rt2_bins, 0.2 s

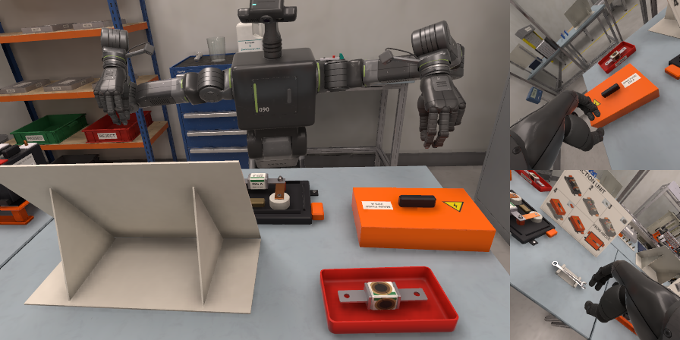R 342 -440 191, 1 0 -100, 100 1 1, 28, tips 15 25 124, 24 68 126, 6 69 126, -10 40 66, -21 39 59. L 541 330 154, -1 0 -100, -100 6 1, 22, tips 16 -31 123, 23 -68 124, 6 -68 124, -10 -40 64, -21 -39 58. Base. Camera 1242 -25 467, -89 -5 -46, -2 100 -8

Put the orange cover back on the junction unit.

0 128 127 128 129 128 129 180 128 128 128 128 128 128 128 128 128 128 128 128 128 128 128 161 111 121 128 128 126 165 128 134 129 128 125 129 128 125 129 128 128 130 128 129 129 128 128 128
